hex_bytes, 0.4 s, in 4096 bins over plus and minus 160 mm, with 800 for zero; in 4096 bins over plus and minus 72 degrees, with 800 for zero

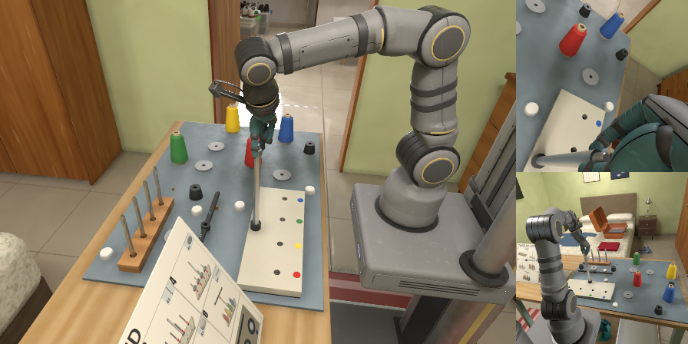R 11 398 618, -14 96 -24, 46 28 84, 5, tips 13 27 104, 14 50 106, 5 38 53. Base. Camera 662, 2 59 81, 100 -3 0

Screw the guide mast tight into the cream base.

7FA8027FF7FA868965E3F7EB78081B7F888B81E800800800800800800
